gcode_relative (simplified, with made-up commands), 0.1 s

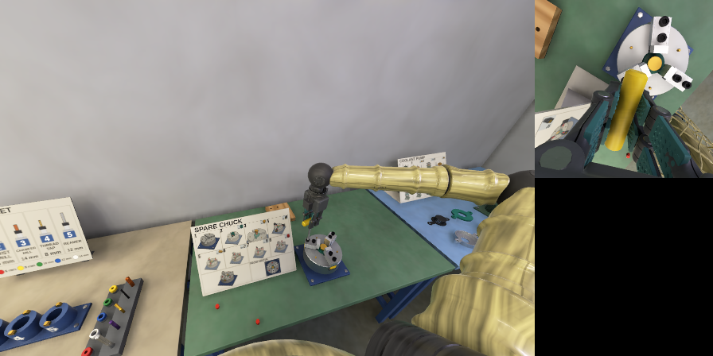R 534 -411 260, 0 0 -100, -99 -13 0, 20. Base. Camera 131 -36 835, 76 -33 -57, -40 -92 0

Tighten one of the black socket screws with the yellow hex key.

G91 G1 X0.6 Y-0.1 Z0.0 A-0.3 B-0.2 C-11.0 S0.0
